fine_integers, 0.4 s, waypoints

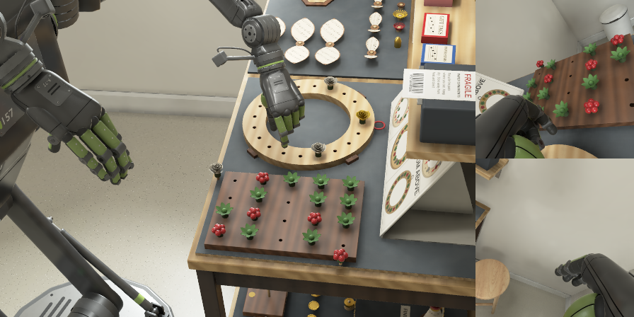R 445 -228 499, 0 0 -100, 100 0 0, 96, tips 15 -12 123, 21 106 124, 4 106 125, -13 107 122, -28 104 102. L 472 316 92, 3 -4 -100, -70 71 -5, 30, tips 15 -16 124, 15 -78 125, 7 -44 74, -9 -40 66, -21 -39 60. Base. Camera 1036 -837 1217, -37 63 -68, 90 43 -9
44514,-22805,49946,-22204,-22210,14,9600,1496,-1196,12309,2111,10564,12424,396,10618,12530,-1254,10668,12163,-2814,10435,10223,47193,31644,9185,-11796,28941,-801,3039,1546,-1557,12386,1503,-7834,12518,665,-4357,7360,-946,-3975,6553,-2137,-3891,5954,0,0,0

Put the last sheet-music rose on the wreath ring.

44594,-22799,49915,-22195,-22194,2,9600,1493,-1193,12310,2113,10562,12425,394,10616,12531,-1256,10666,12164,-2816,10434,10224,37537,22844,9212,-4632,31058,-829,3037,1553,-1567,12388,1496,-7910,12542,666,-4358,7371,-949,-4010,6484,-2111,-3891,5936,2,29,3
